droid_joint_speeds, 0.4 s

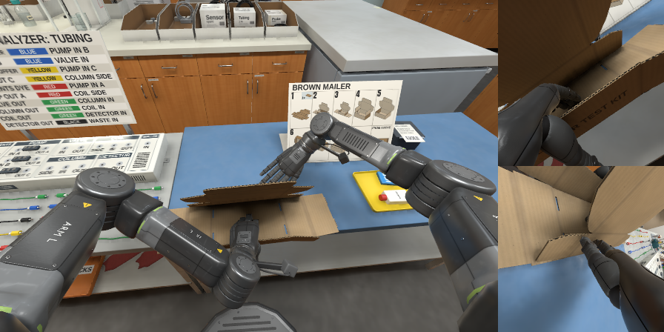R joints 70 33 -78 63 111 -75 -117, 535 -153 844, 30 16 -94, -66 75 -8, 30, tips 56 104 74, 27 143 97, 5 153 102, -18 145 98, -40 121 88. L joints 71 11 -119 122 9 -94 125, 322 -34 806, 18 -14 -97, -98 4 -19, 96, tips 15 13 123, 21 -106 124, 4 -107 125, -12 -107 122, -28 -103 103. Torso joints 308. Base. Head -3 46. Camera 85 -5 1398, 67 -3 -74, -5 -100 0

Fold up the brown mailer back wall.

[0.04, -0.09, -0.02, -0.11, -0.01, -0.10, -0.10, 0.69, 0.000, 0.000, 0.000, 0.000, 0.000, 0.000, 0.000, 0.000, 0.000, 0.000, 0.000, 0.000, 0.000, 0.000, 0.000, 0.00, 0.00, 0.00, 0.00, 0.00, 0.00, 0.00, 0.07, 0.000, 0.000, 0.000, 0.000, 0.000, 0.000, 0.000, 0.000, 0.000, 0.000, 0.000, 0.000, 0.000, 0.000, 0.000, 0.000, 0.000, 0.000, 0.000, 0.00, 0.00]
